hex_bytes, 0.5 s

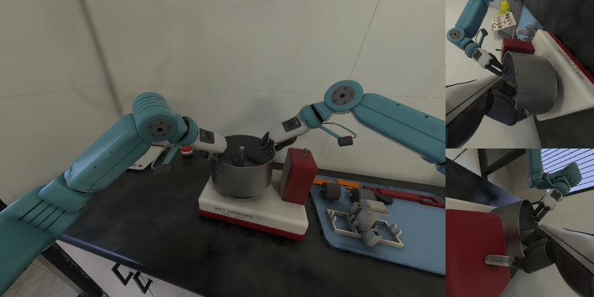R 156 243 417, -9 87 49, -99 -1 -17, 0, tips 15 39 124, 21 52 126, 4 53 125. L -35 244 383, -9 79 61, -99 1 -16, 0, tips 15 -38 124, 21 -52 125, 5 -53 124. Base. Head 0 29. Camera 448, 0 49 87, 100 0 0

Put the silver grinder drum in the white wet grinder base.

7A180382B77280370DFF280080080080080080080080080083D7F87C4759812748FFF800800800800800800800800800800800800800800
